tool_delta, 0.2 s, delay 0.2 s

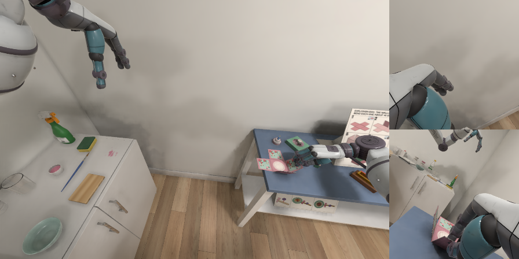R 522 613 400, -44 89 10, -87 -45 18, 0, tips 21 48 152, 29 65 154, 5 66 154. L -246 172 436, 0 100 0, -9 0 -100, 119, tips 21 14 152, 30 -130 154, 6 -130 154. Base. Camera 667, 0 69 73, 100 0 0

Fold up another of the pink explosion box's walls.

R500531507555500500501t503518493i499485493m501494497 L500500500 B500500500
